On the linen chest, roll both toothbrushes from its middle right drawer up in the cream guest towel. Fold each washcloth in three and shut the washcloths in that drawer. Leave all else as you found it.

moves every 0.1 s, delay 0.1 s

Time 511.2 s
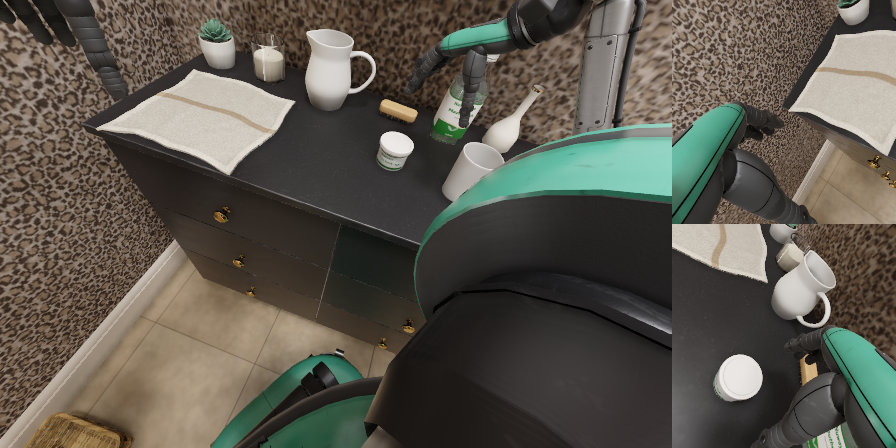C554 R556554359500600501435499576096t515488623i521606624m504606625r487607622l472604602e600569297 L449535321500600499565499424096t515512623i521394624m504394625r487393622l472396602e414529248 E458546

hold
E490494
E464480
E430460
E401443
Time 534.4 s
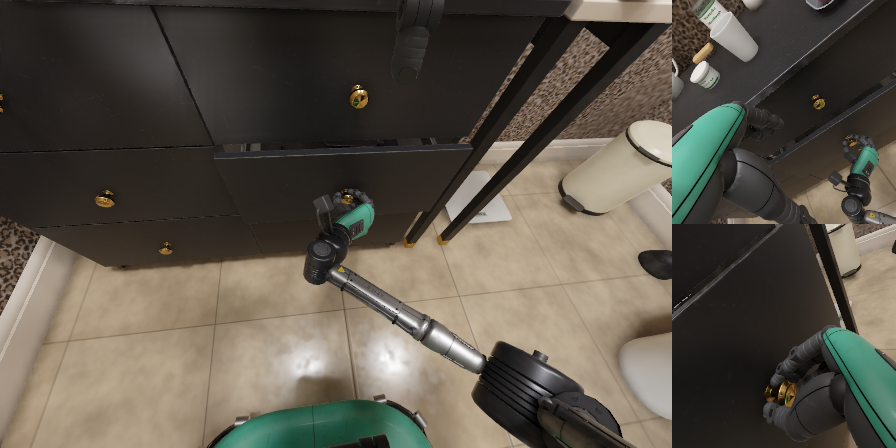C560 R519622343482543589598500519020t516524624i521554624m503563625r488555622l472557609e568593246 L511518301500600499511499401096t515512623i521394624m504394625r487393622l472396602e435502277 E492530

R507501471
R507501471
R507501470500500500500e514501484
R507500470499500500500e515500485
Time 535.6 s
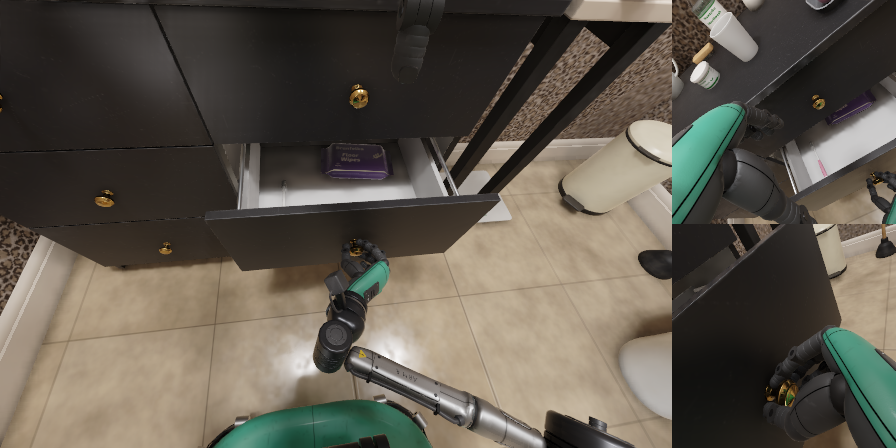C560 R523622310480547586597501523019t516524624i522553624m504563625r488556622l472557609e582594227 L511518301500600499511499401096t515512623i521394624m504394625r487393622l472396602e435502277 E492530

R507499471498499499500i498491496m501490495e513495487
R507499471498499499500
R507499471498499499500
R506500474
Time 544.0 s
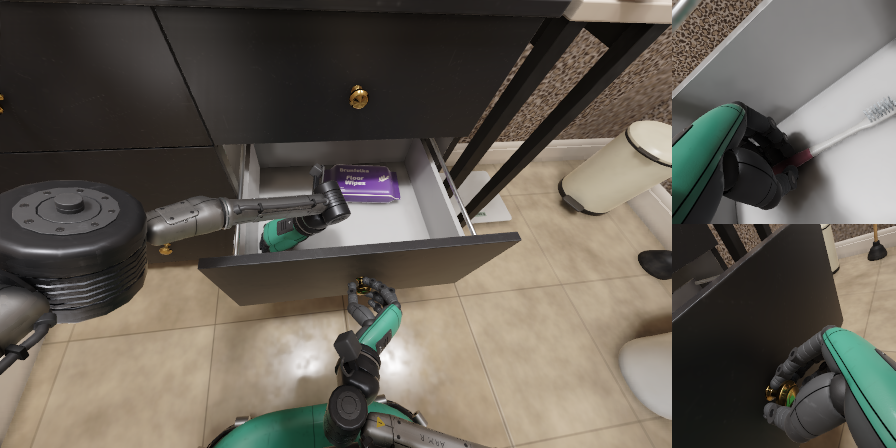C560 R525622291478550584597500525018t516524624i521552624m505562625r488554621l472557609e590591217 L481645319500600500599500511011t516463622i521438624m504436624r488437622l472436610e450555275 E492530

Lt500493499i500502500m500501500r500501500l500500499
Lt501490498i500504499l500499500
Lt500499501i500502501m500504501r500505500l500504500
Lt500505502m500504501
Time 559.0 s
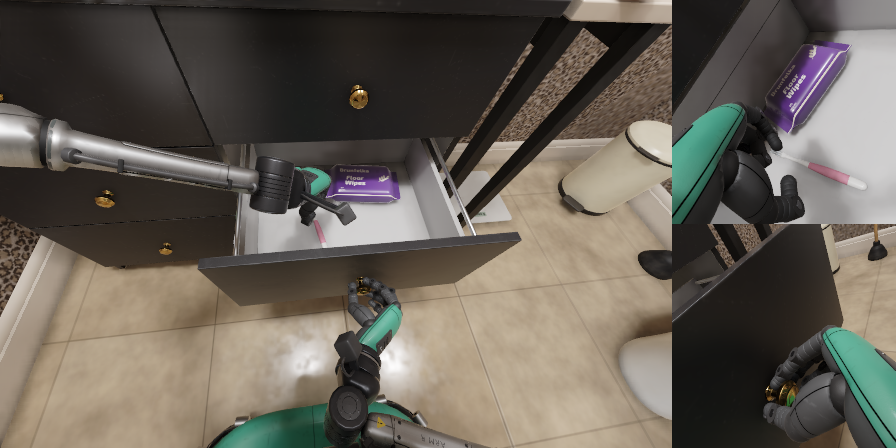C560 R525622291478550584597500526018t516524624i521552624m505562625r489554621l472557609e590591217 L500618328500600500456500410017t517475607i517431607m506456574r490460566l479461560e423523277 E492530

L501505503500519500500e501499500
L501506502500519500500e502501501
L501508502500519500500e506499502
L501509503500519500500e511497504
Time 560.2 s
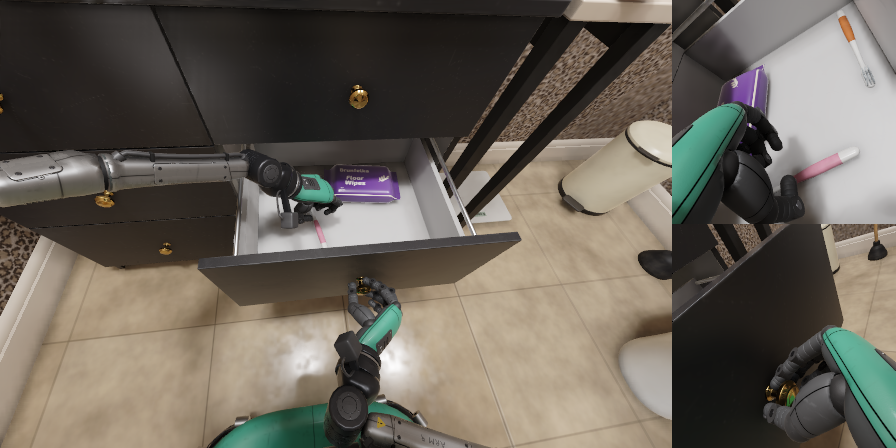C560 R525622291478550584597500526018t516524624i521551624m505562624r489554621l472557609e590591217 L501635333500600499408499462017t517475607i517431607m506456574r490460566l479461560e426544276 E492530

L500517502501504500500
hold
L500501501
hold
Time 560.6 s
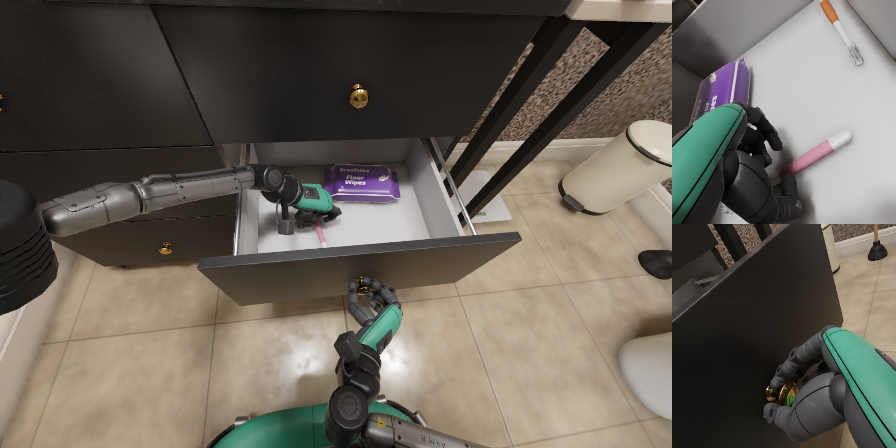C560 R525622290478550584597500526018t516524624i521551624m505562624r489554621l472557609e590591217 L501643334500600499405500468017t517475607i517431607m506456574r490460566l479461560e431552274 E492530

hold
L500501499
L500504500
L501507500
L501509499
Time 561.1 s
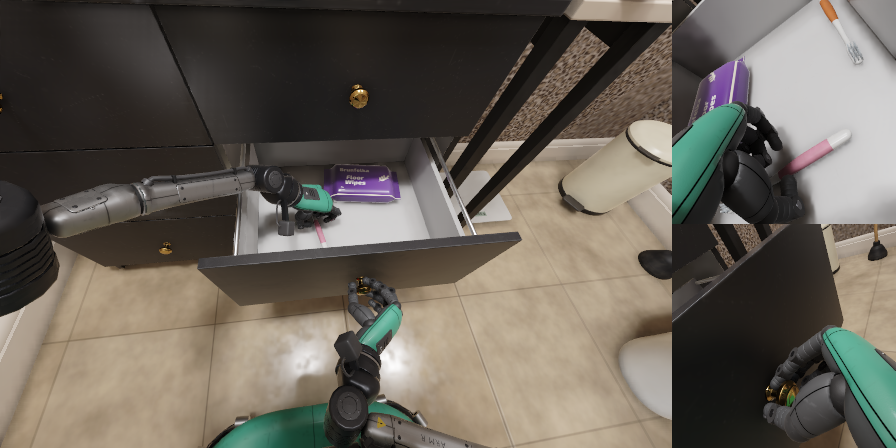C560 R525622291478550584597500526018t516524624i521552624m505562625r489554621l472557609e590591217 L501644334500600500405500468017t517475607i517431607m506456574r490460566l479461560e431553274 E492530

L501510499
L501510500
L501508500
L500505500
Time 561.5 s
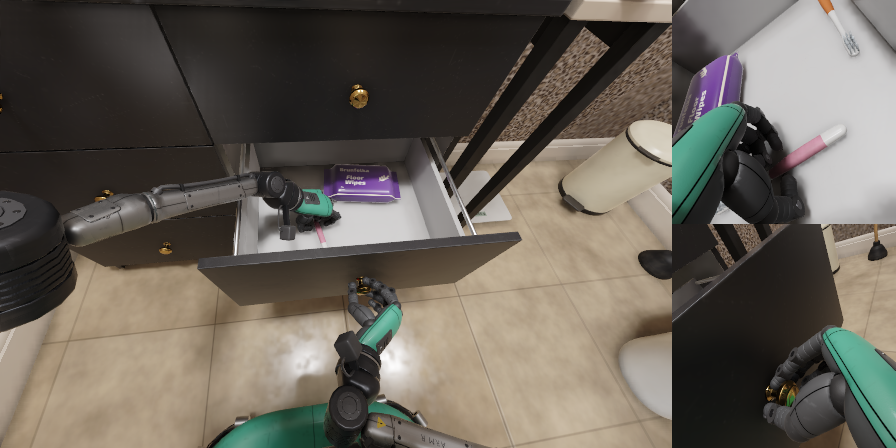C560 R525622290478550584597500526018t516524624i521551624m505562624r489554621l472557609e590591217 L501648334500600500405500468017t517475607i517431607m506456574r490460566l479461560e433556273 E492530

hold
hold
L500501500
L500502500
Li500499501
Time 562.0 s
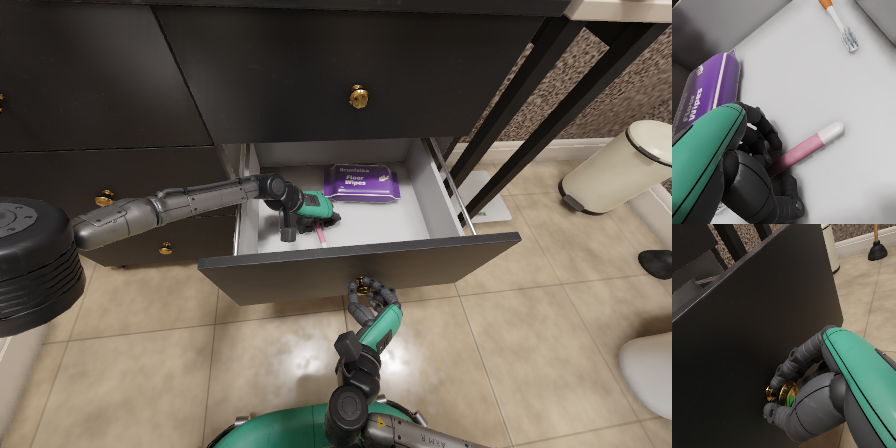C560 R525622291478550584597500526018t516524624i521552624m505562625r489554621l472557609e590591217 L501649334500600500405500468017t517475607i517431607m506456574r490460566l479461560e434557273 E492530

hold
Li499499501
Lt500500499
Lt501497500i500502501
Lt500495500i500504501
Lt500496500
Lt500497500i500504501
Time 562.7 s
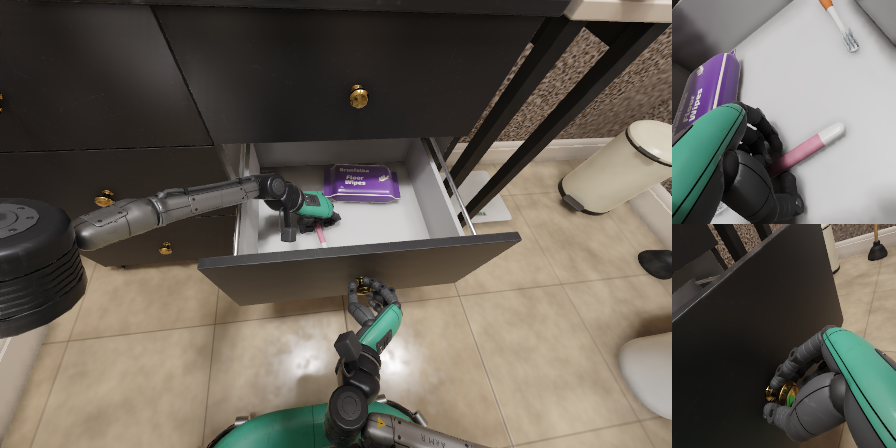C560 R525622291478550584597500526018t516524624i521551624m505562624r489554621l472557609e590591217 L502649334500600500405500468012t517472606i517434607m506456574r490460566l479461560e434558273 E492530

Li500504501
Lt500498500i500504500
Lt500498500i500504500
Lt500497500i500504501
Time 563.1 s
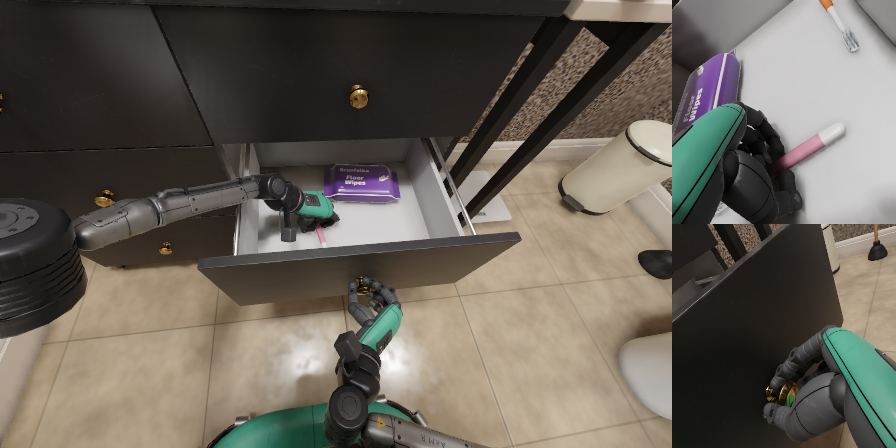C560 R525622291478550584597500526018t516524624i521551624m505562624r489554621l472557609e590591217 L502649334500600500405500468007t517469606i518438607m506457574r490460566l479461560e434558273 E492530

L499498499t500497500i500504501
L499494499t500497500i500504501
L500491500t501500500i500501500
L500489500t501499499i501502498m500500499r500500499l500499499
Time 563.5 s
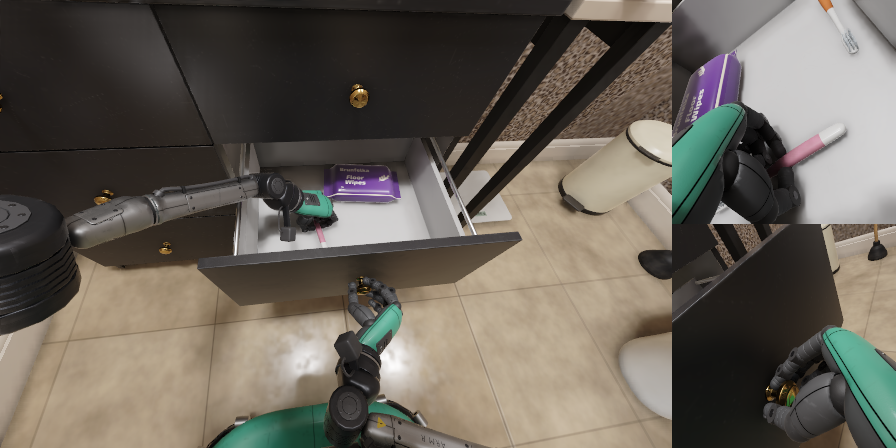C560 R525622290478550584597500526018t516524624i521551624m505562624r489554621l472557609e590591217 L501648334500600500405500468003t517467607i518441609m506457574r490460566l479461560e433557273 E492530

L500489500t501498498i501503497m500500497r500500497l500500497
L500490500t500496498i501504498e497490503
L501491500i500503499m500500497r500500497l501500497
L501490500t500497502i500503502m500500503r500500502l500500502
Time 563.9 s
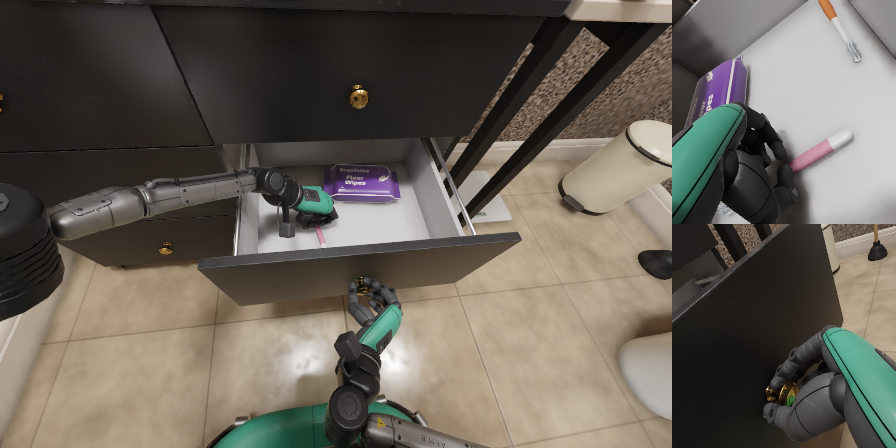C560 R525622291478550584597500526018t516524624i521551624m505562624r489554621l472557609e590591217 L501644334500600500405500468000t518464605i519444606m506457571r490460563l479461557e431554274 E492530

Rt499532488m499489494r500496498 L500494499t500498502i500503502
Lt499497501i500503501
Lt499496500i500503500
Lt500496500
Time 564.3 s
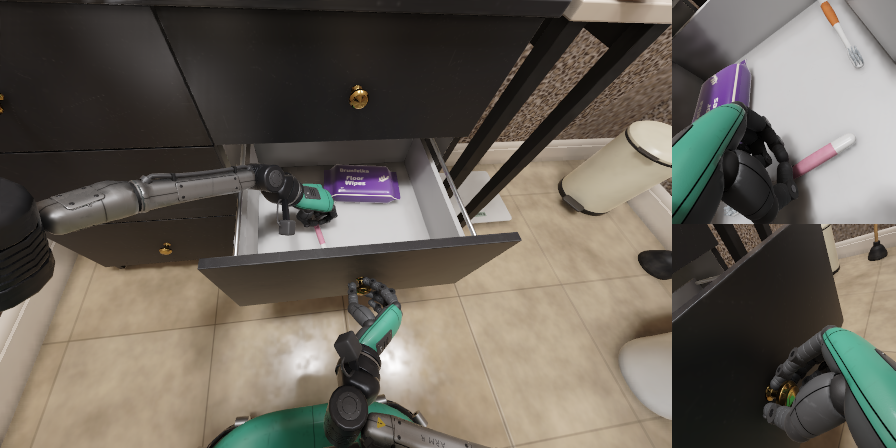C560 R525622291478550584597500526018t516524624i521551624m503562625r488554621l472557609e590591217 L501642334500600500405500468000t517461607i519448608m506457574r490460566l479461559e430552274 E492530

Lt500496500
Lt500499500i500499500
Lt500507500i499492500
Lt500511498i498486499
Lt500513500i498487499
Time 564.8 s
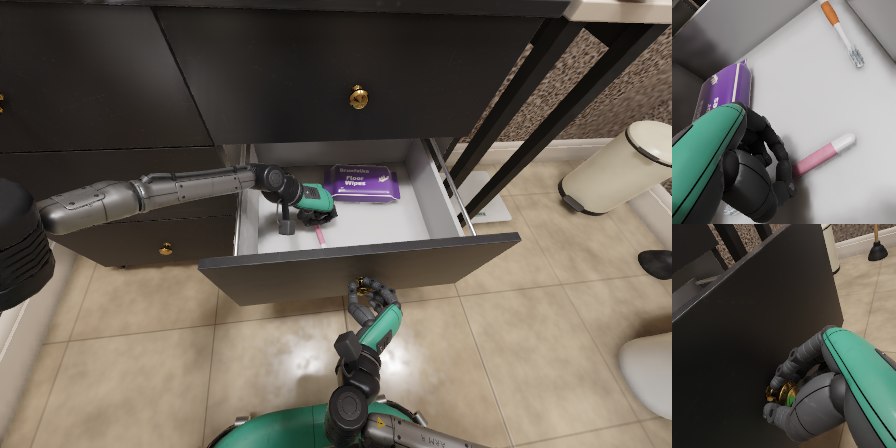C560 R525622291478550584597500526018t516524624i521551624m503562625r488554621l472557609e590591217 L501642334500600500405500468000t517461607i519445609m506456574r490460566l479461559e430552274 E492530

Lt500510501
Lt500505501
Lt500502500i500499500
hold
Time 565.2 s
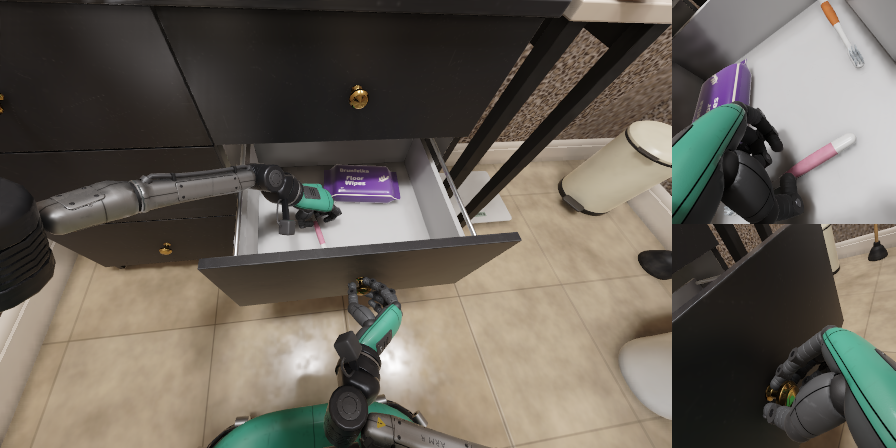C560 R525622291478550584597500526018t516524624i521551624m503562625r488554621l472557609e590591217 L501642334500600500405500468015t517474607i517432608m506456574r490460566l479461559e430552274 E492530

L500500500
L500501500
L500504500
L500507500
L500510499
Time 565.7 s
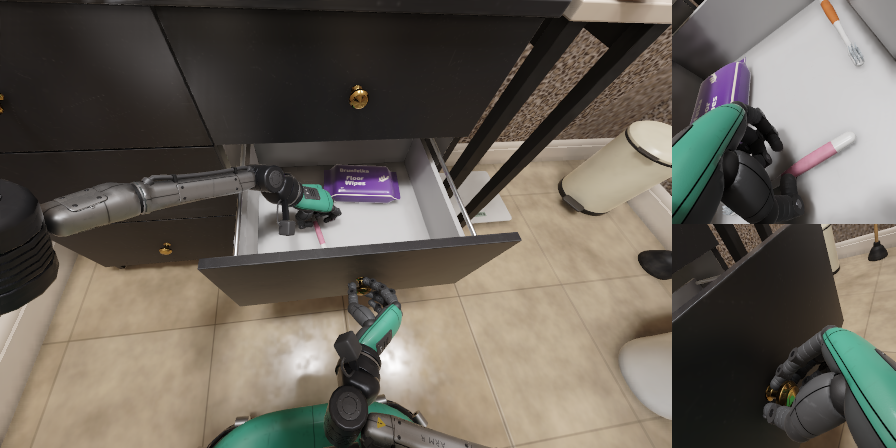C560 R525622291478550584597500526018t516524624i521551624m503562625r488554621l472557609e590591217 L501643334500600500405500468015t517474607i517432608m506456574r490460566l479461559e431552274 E492530

L500512499
L501511500
L501509500
L500506500
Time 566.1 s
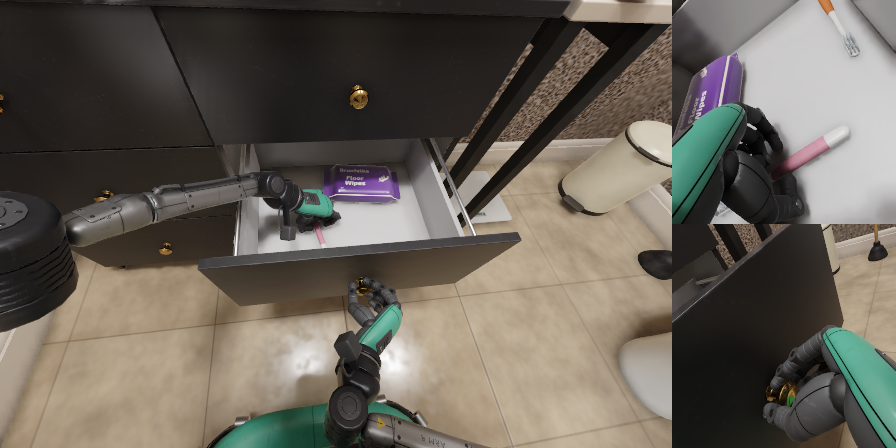C560 R525622291478550584597500526018t516524624i521551624m503562625r488554621l472557609e590591217 L501648334500600500405500468015t517474607i517432608m506456575r490460566l479461559e433556273 E492530

Rt498532488m501488494 L500504500
L500502500
L500501500
hold
hold
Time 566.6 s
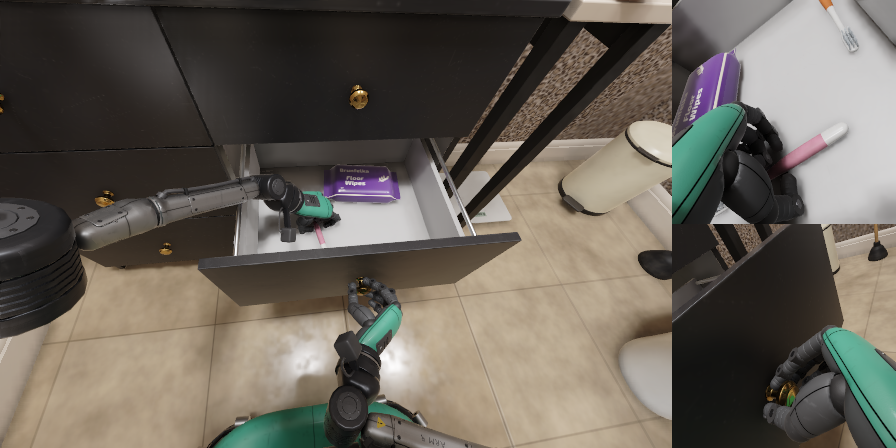C560 R525622291478550584597500526018t516524624i521551624m503562625r488554621l472557609e590591217 L501650334500600500405500468015t517474607i517433607m506456574r490460566l479461559e434558273 E492530

Lt500496500i500503501
Lt500495500i500504501
Li500505500
Li500505500
Lt500498499i500505500
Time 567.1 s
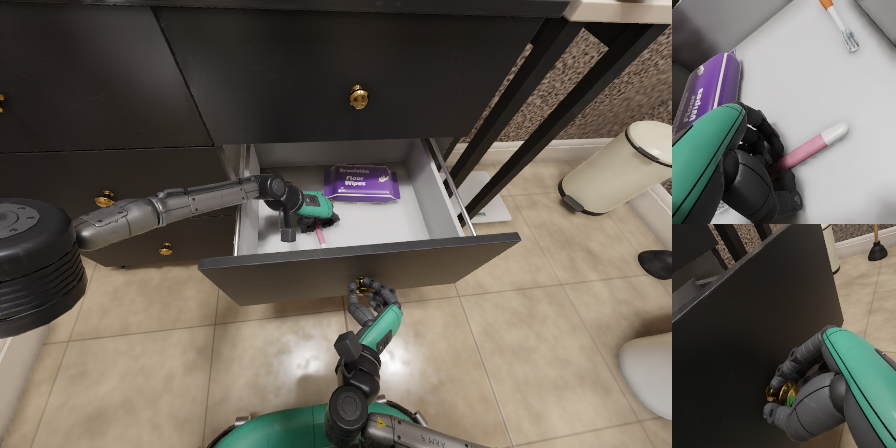C560 R525622291478550584597500526018t516524624i521551624m503562625r488554621l472557609e590591217 L501649334500600500405500468008t517470607i518437608m506456574r490460566l479461559e434558273 E492530

Lt500498500i500505501
Lt500497500i500504501
Lt500497500i500505500
Lt500500499i500501499
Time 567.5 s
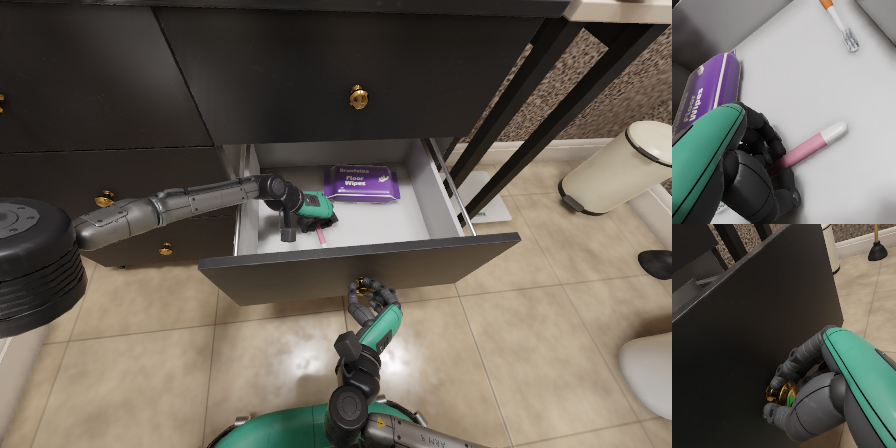C560 R525622291478550584597500526018t516524624i521551624m503562625r488554621l472557609e590591217 L501649334500600500405500468004t517467607i518442608m506457574r490460566l479461559e434558273 E492530

Lt501498498i501503498m500500498r500500499l500500499
Lt501496497i501504497m500500497r500500497l501500497
Lm500500497
Lt500496498i501505498m500500497r500500497l501499497
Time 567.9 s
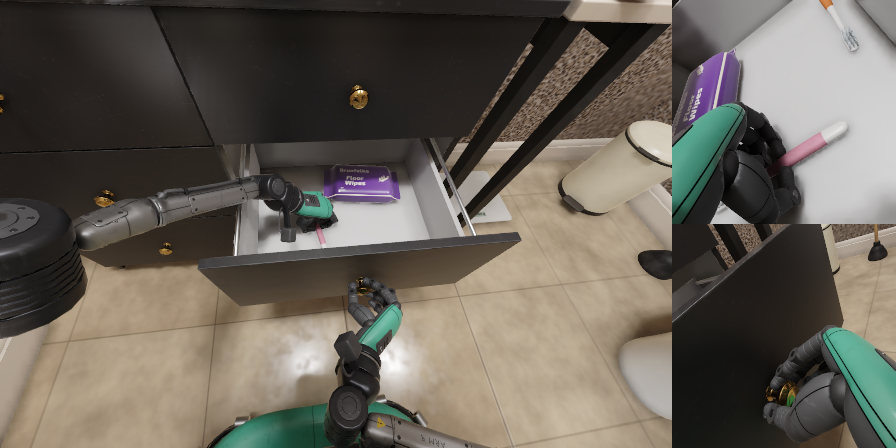C560 R525622291478550584597500526018t516524624i521551624m503562625r488554621l472557609e590591217 L501650334500600500405500468002t518466605i519442607m507456572r490460564l479461557e434558273 E492530

Lt500496499m500500497r500500497l501500497
Lm500500497l500500498
Rt497531488 Lm500500497r500500497l500500498
L500498500
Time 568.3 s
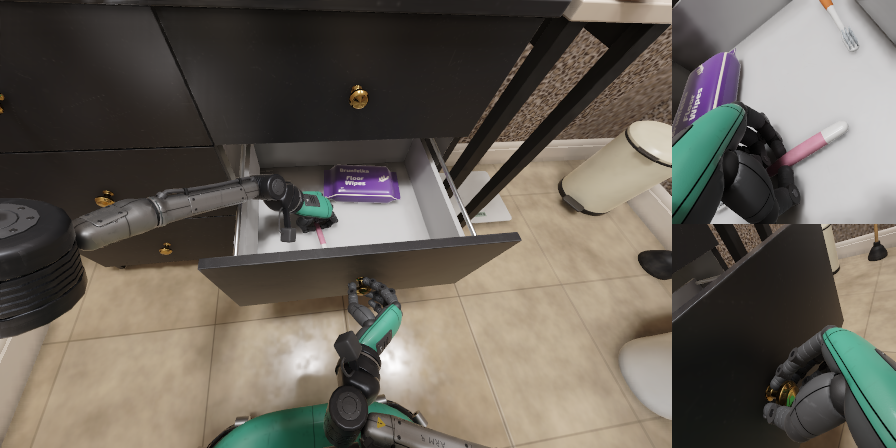C560 R525622291478550584597500526018t516524624i521551624m503562625r488554621l472557609e590591217 L501650334500600500405500468002t518466606i519442607m507456569r491460560l479461554e434558273 E492530

L500496500m500500497r500499497l500499498
L501493500
L501491500m500500497r499499498
L500490499r499499499l500499499
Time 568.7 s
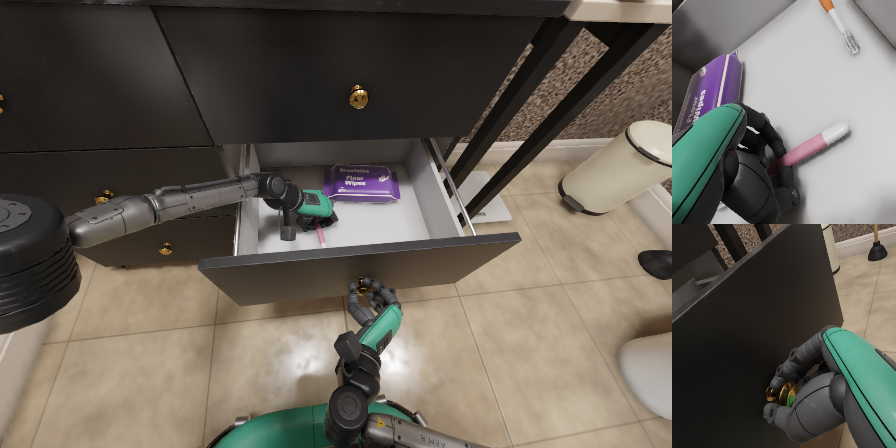C560 R525622291478550584597500526018t516524624i521551624m503562625r488554621l472557609e590591217 L502648334500600500405500468002t518466606i519442607m507456565r491459557l479460552e433557273 E492530

L499490500
L500490500m500499499r500498499l500499499
L501491500
hold
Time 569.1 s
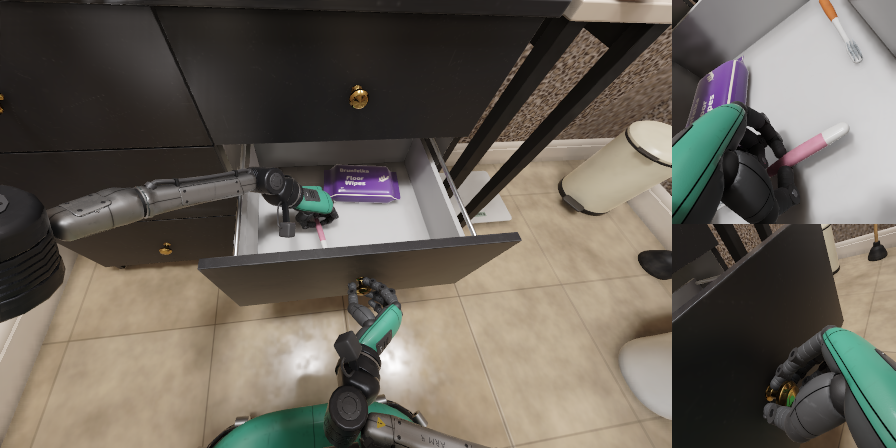C560 R525622291478550584597500526018t516524624i521551624m503562625r488554621l472557609e590591217 L501644334500600500405500468002t518466606i519442607m507456563r490458556l478459551e431554274 E492530

L500497500
hold
hold
L500495500e499494502
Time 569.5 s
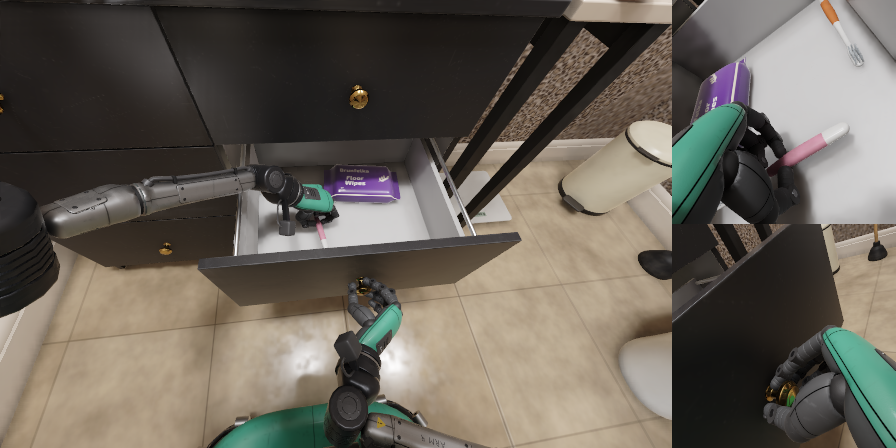C560 R525622291478550584597500526018t516524624i521551624m503562625r488554621l472557609e590591217 L501643334500600500405500468002t518466606i519442607m507455563r490457556l478459551e430553274 E492530

L500489500e496490503
L500482500e492486503
L500477499e490484503
L500473499e489480503
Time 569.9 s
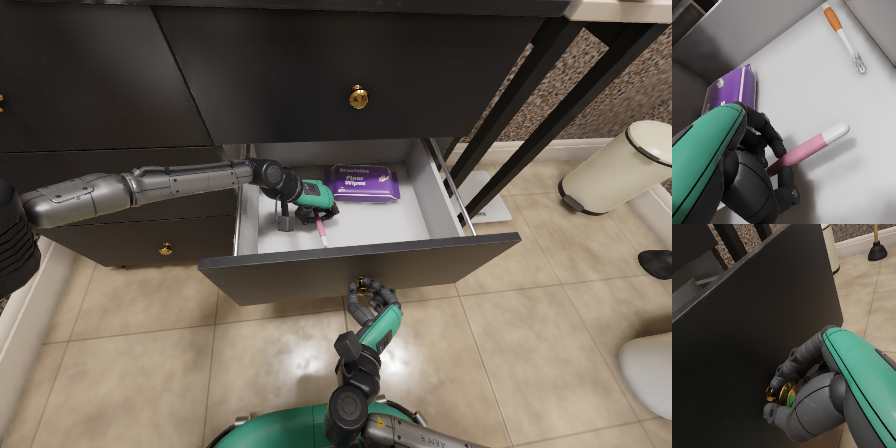C560 R525622291478550584597500526018t516524624i521551624m503562625r488554621l472557609e590591217 L501638334500600500405500468002t518466606i519442607m507455563r490457556l478459551e429549275 E492530

L499472498e489479502
L500473497500499500500e490479502
L499475496500497500500e490478501
L498479494500493500500
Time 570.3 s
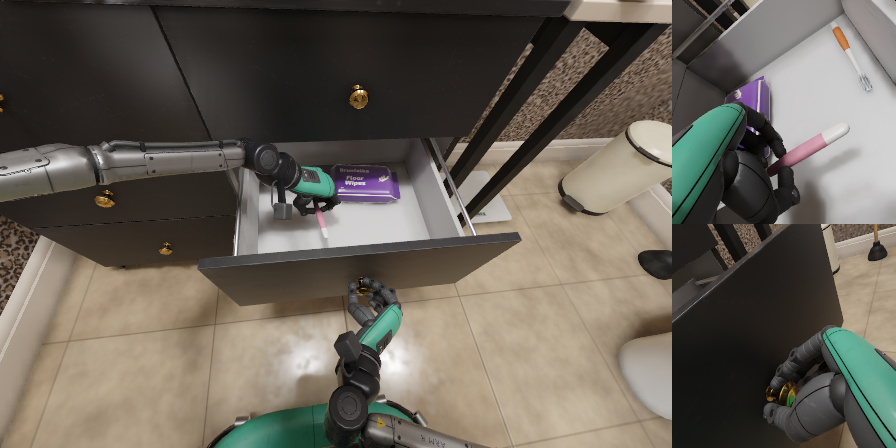C560 R525622291478550584597500526018t516524624i521551624m503562625r488554621l472557609e590591217 L501626333500600500406500467002t518466606i519442607m507455563r490457556l478459551e424541276 E492530

L496481491500490500500
L495483487499488500500
L493485485499488500500
L491486484500488500500e491469496
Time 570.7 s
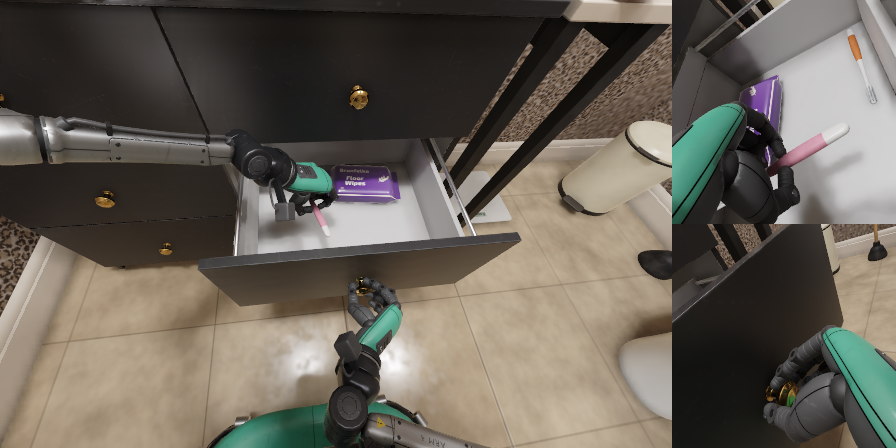C560 R525622291478550584597500526018t516524624i521551624m503562625r488554621l472557609e590591217 L499619329500600500412500453002t518466606i519442607m507455563r490457556l478459551e420529276 E492530

L489486483500488500500e486478493
L488485485499488500500e481489490
L488484488499488500500i501506497
L487482492500491500500
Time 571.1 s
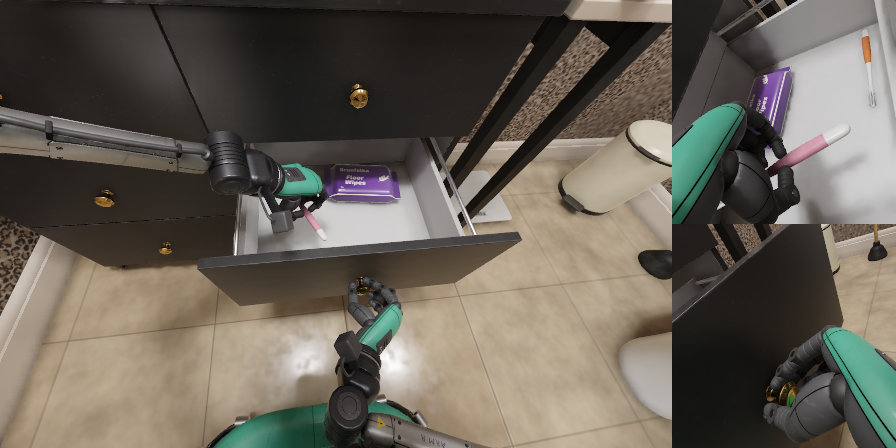C560 R525622290478550584597500526018t516524624i521551624m503562625r488554621l472557609e590591217 L494613323500600500421500439002t518466606i519443607m507455563r490457556l478459551e414519273 E492530

L486481495500494500500
L485480496500496500500
L483479496e481492485
L481478496500498500500e479495483
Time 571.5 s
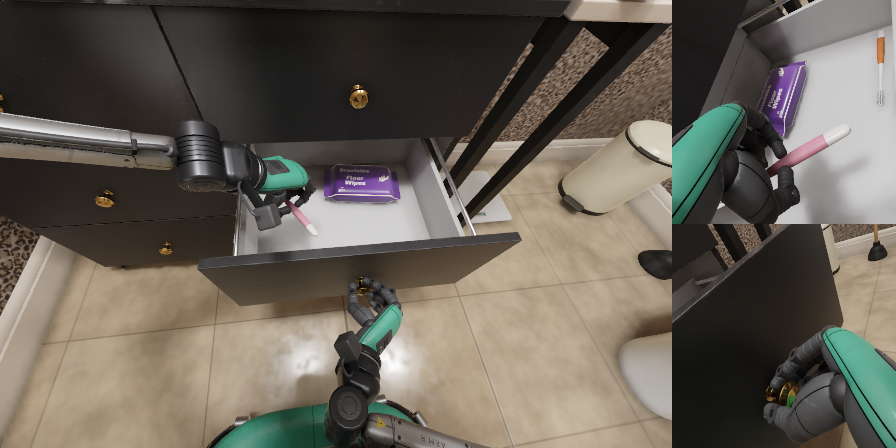C560 R525622291478550584597500526018t516524624i521551624m503562625r488554621l472557609e590591217 L488605320500600500426500433002t518466606i519443608m507455563r490457556l478459551e407516268 E492530

L480478496e480494482
L481480496499498500500e483492483
L483481497e487490485
L486486497
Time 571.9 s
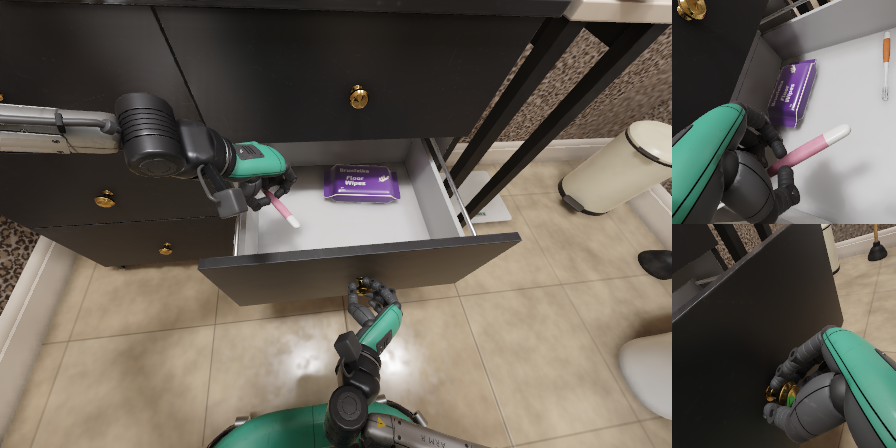C560 R525622291478550584597500526018t516524624i521551624m503562625r488554621l472557609e590591217 L480596319501600500428500431002t518466606i519443608m507455563r490457556l478459551e398513261 E492530

L490490499500499501500
L495495499
Rt496531488m501487493
hold
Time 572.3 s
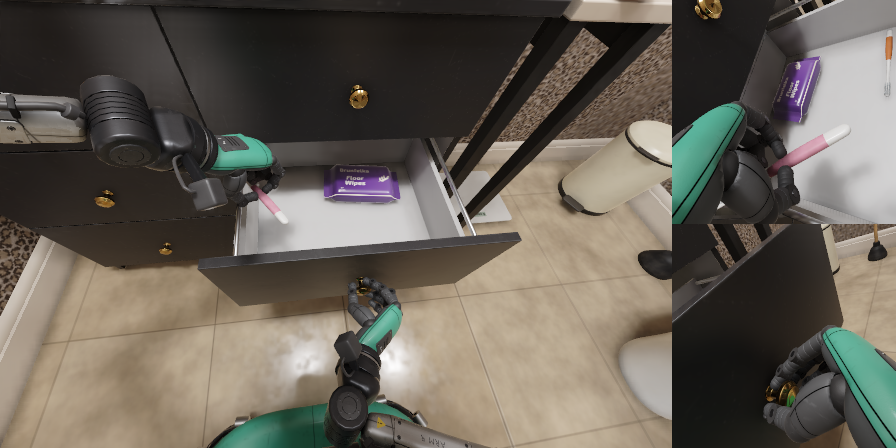C560 R525622291478550584597500526018t516524624i521551624m503562625r488554621l472557609e590591217 L476593318500600500429500430002t518466606i519443608m507455563r490457556l478459551e395511257 E492530

hold
Rt497517496i500499500m501494497r500498499
Rt501500500i500499500m499500500r500499500
Rt500499500i500501500m499501500r500501500l500501500
Rt500499500i500503500m499502500r500502500l500502500
Rt499500500m500503500r500503500l500503500
